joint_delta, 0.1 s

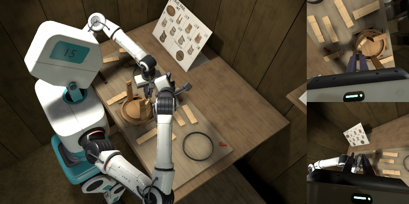R joints 134 71 -89 117 -61 61 66, 435 -158 432, 55 65 -51, 10 -67 -74, 30. L joints 120 8 -113 92 -59 74 -29, 421 0 137, 0 2 -100, -98 21 1, 11. Torso joints 380. Base. Camera 2 -705 1299, 30 47 -83, 84 -54 0

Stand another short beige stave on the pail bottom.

R500500500500500500499500 L495499497502496495502489 B500500500
